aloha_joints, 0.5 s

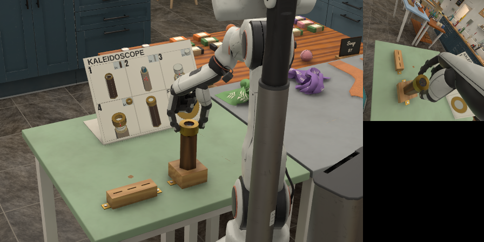R joints 41 6 110 21 72 -116, 505 -208 193, 0 0 -100, 82 58 0, 27, tips 5 33 177, 38 98 179, 9 63 99, -14 59 88, -31 58 79. Torso joints 519. Camera -621 920 1043, 63 -62 -47, -69 -72 2
[0.714, 0.100, 1.919, 0.371, 1.264, -2.019, 0.19, 0.005, 0.033, 0.177, 0.038, 0.098, 0.179, 0.009, 0.063, 0.099, -0.014, 0.059, 0.088, -0.031, 0.058, 0.079, 0.519]

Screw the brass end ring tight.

[0.713, 0.098, 1.920, 0.370, 1.261, -2.017, 0.25, 0.009, 0.027, 0.177, 0.034, 0.104, 0.178, 0.009, 0.063, 0.098, -0.014, 0.059, 0.087, -0.030, 0.058, 0.078, 0.519]
